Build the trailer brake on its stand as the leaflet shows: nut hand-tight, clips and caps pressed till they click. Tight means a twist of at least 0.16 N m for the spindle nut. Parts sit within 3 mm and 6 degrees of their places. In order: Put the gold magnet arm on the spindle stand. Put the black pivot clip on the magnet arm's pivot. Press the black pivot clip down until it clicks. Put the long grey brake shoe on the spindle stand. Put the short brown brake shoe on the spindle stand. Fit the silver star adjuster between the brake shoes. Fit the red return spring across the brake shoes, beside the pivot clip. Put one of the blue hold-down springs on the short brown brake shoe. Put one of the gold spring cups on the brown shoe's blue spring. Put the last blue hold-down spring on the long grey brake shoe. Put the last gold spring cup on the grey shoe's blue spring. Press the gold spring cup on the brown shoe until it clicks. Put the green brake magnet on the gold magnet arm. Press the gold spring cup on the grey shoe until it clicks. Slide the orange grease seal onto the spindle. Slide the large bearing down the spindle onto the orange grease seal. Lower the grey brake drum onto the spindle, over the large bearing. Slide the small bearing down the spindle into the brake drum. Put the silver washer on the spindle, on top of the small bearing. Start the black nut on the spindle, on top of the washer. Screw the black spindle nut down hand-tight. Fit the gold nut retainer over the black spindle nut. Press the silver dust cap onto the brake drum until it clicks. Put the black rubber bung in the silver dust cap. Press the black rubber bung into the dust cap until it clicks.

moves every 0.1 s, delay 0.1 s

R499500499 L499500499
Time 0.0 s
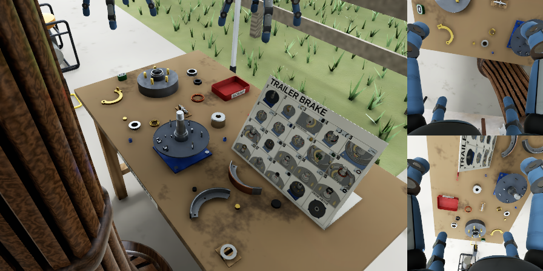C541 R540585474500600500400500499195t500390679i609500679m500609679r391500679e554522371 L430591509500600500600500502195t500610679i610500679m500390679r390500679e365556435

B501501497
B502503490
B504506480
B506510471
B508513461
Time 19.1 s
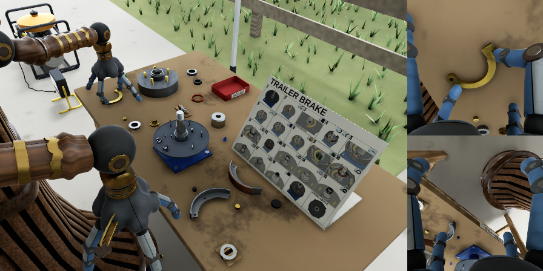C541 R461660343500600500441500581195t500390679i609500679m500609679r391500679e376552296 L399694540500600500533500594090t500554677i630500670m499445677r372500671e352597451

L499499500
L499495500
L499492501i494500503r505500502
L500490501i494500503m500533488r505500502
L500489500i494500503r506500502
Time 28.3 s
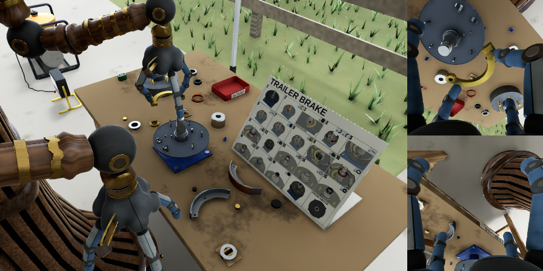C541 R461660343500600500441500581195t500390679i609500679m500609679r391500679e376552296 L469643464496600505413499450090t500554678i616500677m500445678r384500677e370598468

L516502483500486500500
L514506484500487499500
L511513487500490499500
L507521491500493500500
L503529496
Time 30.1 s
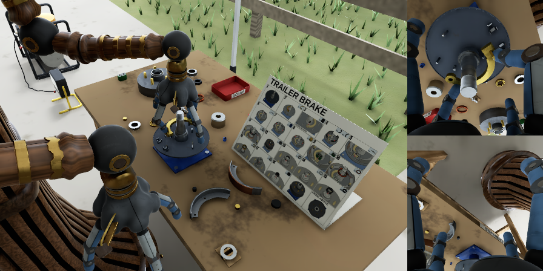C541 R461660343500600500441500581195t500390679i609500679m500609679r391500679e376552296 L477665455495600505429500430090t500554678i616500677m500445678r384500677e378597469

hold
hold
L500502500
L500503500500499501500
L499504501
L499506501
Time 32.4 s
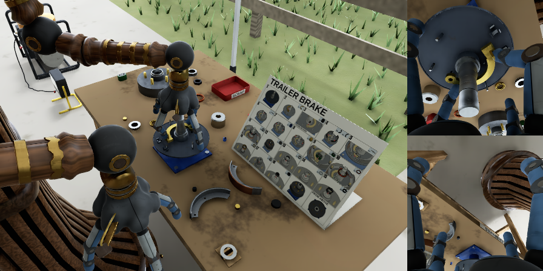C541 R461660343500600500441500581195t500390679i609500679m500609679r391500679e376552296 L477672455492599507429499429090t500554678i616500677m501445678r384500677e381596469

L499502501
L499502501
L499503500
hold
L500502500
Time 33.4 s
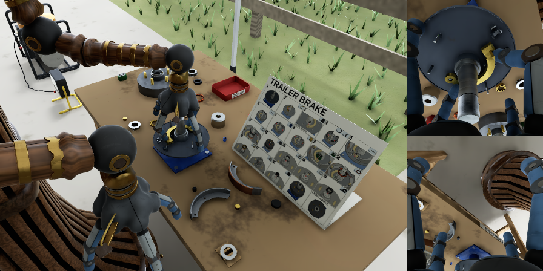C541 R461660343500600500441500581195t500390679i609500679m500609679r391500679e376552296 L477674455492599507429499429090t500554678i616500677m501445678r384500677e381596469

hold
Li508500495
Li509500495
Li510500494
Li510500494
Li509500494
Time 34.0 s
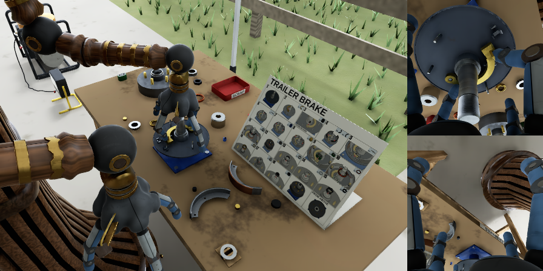C541 R461660343500600500441500581195t500390679i609500679m500609679r391500679e376552296 L477674455492599507429499429090t500554678i625500671m501445678r384500677e381596469

Li509500494
Li508500494
Li508500494
hold
hold
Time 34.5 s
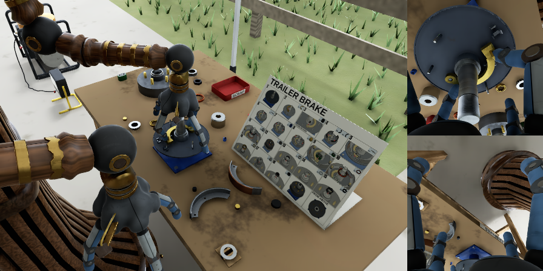C541 R461660343500600500441500581195t500390679i609500679m500609679r391500679e376552296 L477674455492599507429499429090t500554678i638500662m501445678r384500677e381596469

L499501500
L500502500
hold
L499502500
L499502500
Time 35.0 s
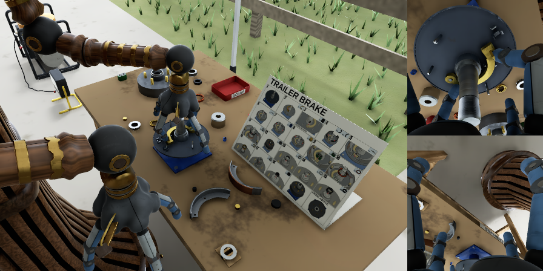C541 R461660343500600500441500581195t500390679i609500679m500609679r391500679e376552296 L477674455492599507429499429090t500554678i640500661m500445678r384500677e381596469

L499502500
hold
L499502501
L499502501
L499502501
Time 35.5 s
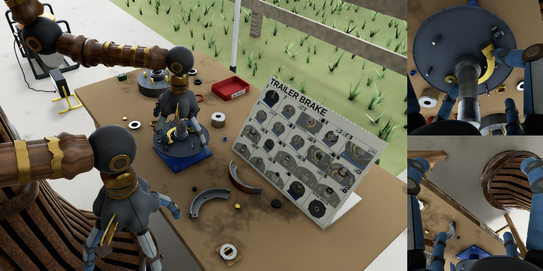C541 R461660343500600500441500581195t500390679i609500679m500609679r391500679e376552296 L477675455492599507429499429089t500554678i640500661m500445678r384500677e381596469

L500502500
L499503500
L499503500
L499500500
hold
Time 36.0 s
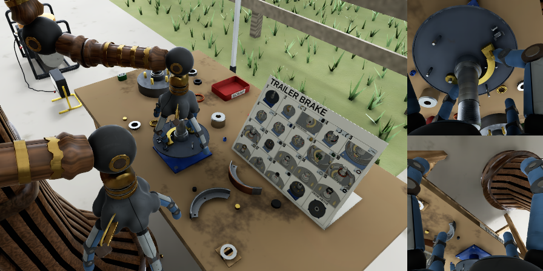C541 R461660343500600500441500581195t500390679i609500679m500609679r391500679e376552296 L477676455492599508429500429089t500554678i640500661m500445678r384500677e381596469

hold
hold
hold
hold
L499501501t500485496m500524493
Lt500496499m500507498
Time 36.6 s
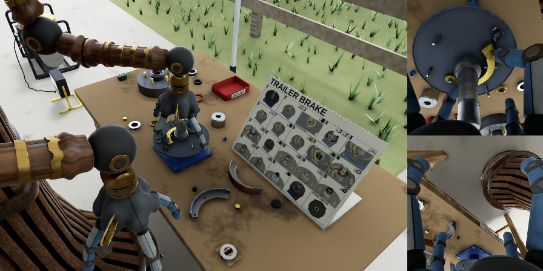C541 R461660343500600500441500581195t500390679i609500679m500609679r391500679e376552296 L477676455492599507429499429089t500554678i640500661m500445678r384500677e381596469

Lt500501500m500499500
Lt500502500m500498500
Lt500502500m500497500
Lt500502500m500497500
Lt500507500i501500499m500493500r493500497
Lt500509501i503500499m500492501r484500491
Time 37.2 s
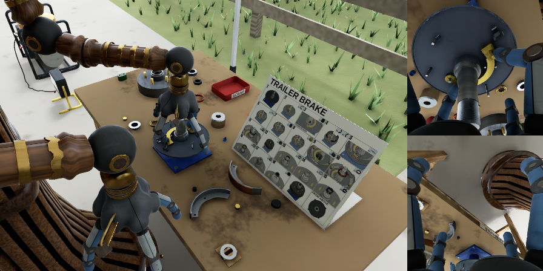C541 R461660343500600500441500581195t500390679i609500679m500609679r391500679e376552296 L477676455492599507429499429095t500557678i640500661m500442678r384500677e381596469

Lt500508501i502500500m500493501r483500490
Li502500500r484500490
Li502500498r487500491
Li502500498r490500492
Li502500498m500499500r492500494
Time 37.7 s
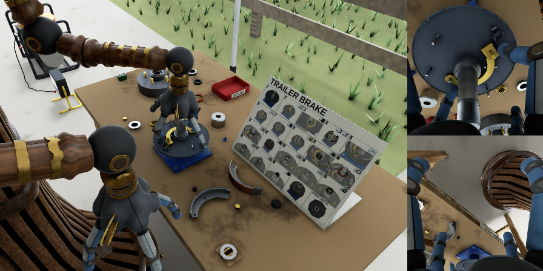C541 R461660343500600500441500581195t500390679i609500679m500609679r391500679e376552296 L477676455492599507429499429112t500566679i644500659m500434679r363500664e381596469

Lr494500496
hold
hold
L499496500
L499488500500500499500
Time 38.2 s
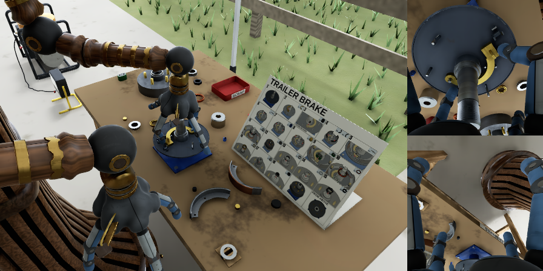C541 R461660343500600500441500581195t500390679i609500679m500609679r391500679e376552296 L477676455492599507429499429113t500566679i646500658m500434679r355500659e381596469

L499479501499500499500
L499470501499500498500r498500498
L500462501498501497500
L500458501497501497500
L497460505497501497500
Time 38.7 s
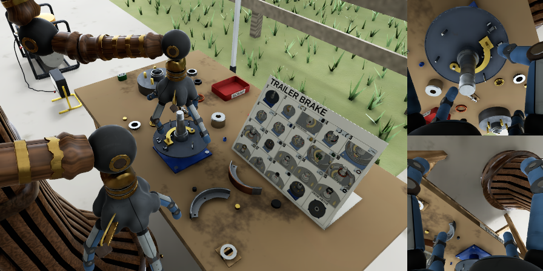C541 R461660343500600500441500581195t500390679i609500679m500609679r391500679e376552296 L477662455496600505429500430113t500566679i646500658m500434679r356500659e377597469

L494465511497501498500
L491473520498500498500
L489482529499500499500
L485491536
L483496541
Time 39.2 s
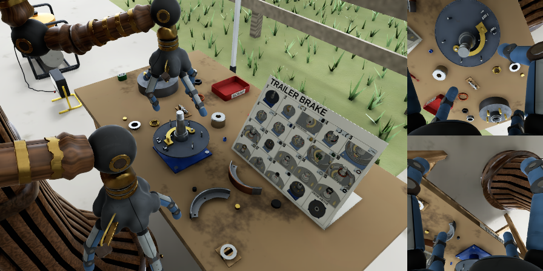C541 R461660343500600500441500581195t500390679i609500679m500609679r391500679e376552296 L474644463501600500428501431113t500566679i646500658m500434679r356500659e372598469

L481500543500501501500
L481502544
L482504544501502500500
L484505544501503500500
L484507544501503500500
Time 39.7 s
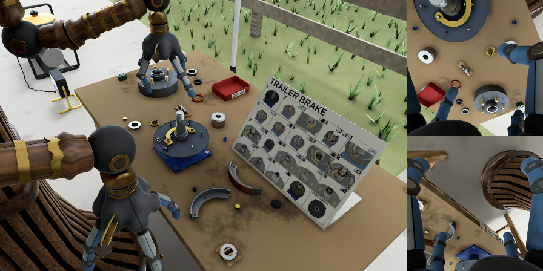C541 R461660343500600500441500581195t500390679i609500679m500609679r391500679e376552296 L465643487501600500426500432113t500566679i646500658m500434679r356500659e365598468

L483508544501503501500
L482508543500503501500
L483507543500503500500
L483507544501503500500
L483507543501503500500
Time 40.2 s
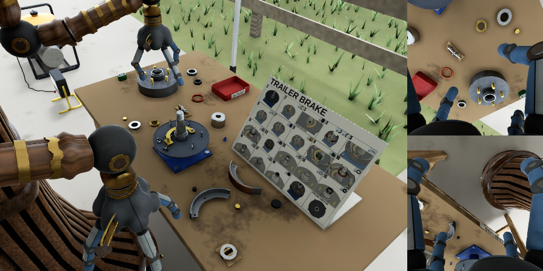C541 R461660343500600500441500581195t500390679i609500679m500609679r391500679e376552296 L456647511500600499422500437113t500566679i646500658m500434679r356500659e363598470

L484507538501502500500
L487506532501502500500
L490504523
L494502514501501500500
L497501507
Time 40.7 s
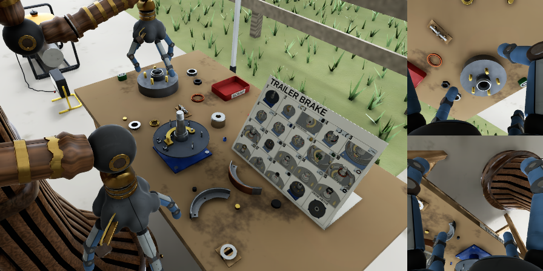C541 R461660343500600500441500581195t500390679i609500679m500609679r391500679e376552296 L449650530501600499419500441113t500566679i646500658m500434679r356500659e364598473

hold
hold
hold
hold
hold
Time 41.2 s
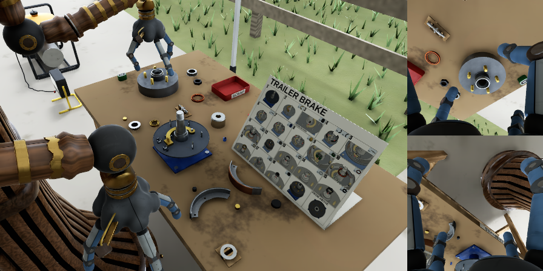C541 R461660343500600500441500581195t500390679i609500679m500609679r391500679e376552296 L448650532501600500419501441113t500566679i646500658m500434679r356500659e364598473

Ri506500498r494500498
Ri516500493r484500493
Ri524500488r476500488
Ri528500482r472500482
Ri519500487r481500487
Ri513500490r487500490
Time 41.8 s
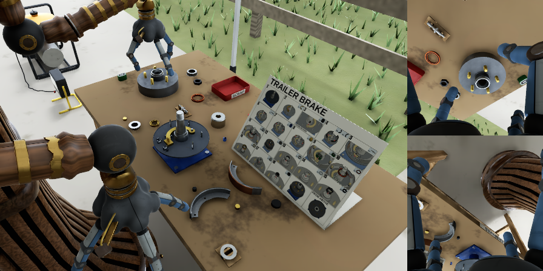C541 R461660343500600500441500581195t500390679i637500664m500609679r363500664e376552296 L448650532501600500419501441113t500566679i646500658m500434679r356500659e364598473

hold
hold
R502502505500502500500t500503500m500498500
R505502511500504500500t500508500m500492500
R509503520500506500500t500512500m500488500
